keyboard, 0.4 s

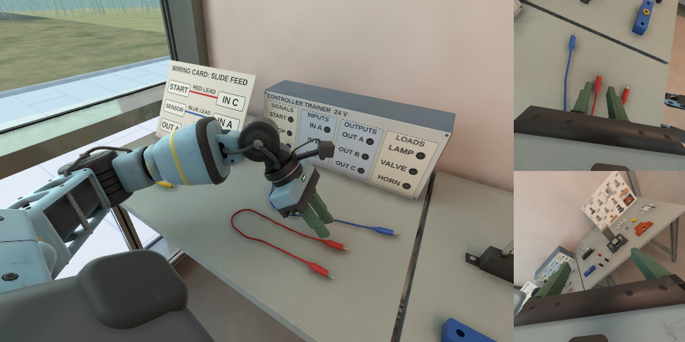R 327 10 -329, 61 42 67, 53 42 -74, 110. L 131 368 326, 60 75 -28, -43 0 -91, 28. Base. Head 45 36. Camera 423, 0 59 81, 100 0 0

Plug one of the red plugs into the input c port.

L> d18 f29 s8
